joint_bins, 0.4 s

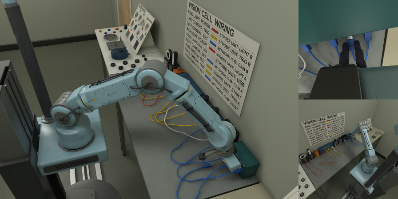R joints 28 56 -7 78 18 38 -62, 649 -321 42, 32 0 -95, 0 -100 0, 14. Torso joints 513. Base. Camera 164 -847 863, 22 76 -61, 96 -29 -1

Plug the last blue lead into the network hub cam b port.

127 129 127 125 127 129 129 1 128 128 128 128
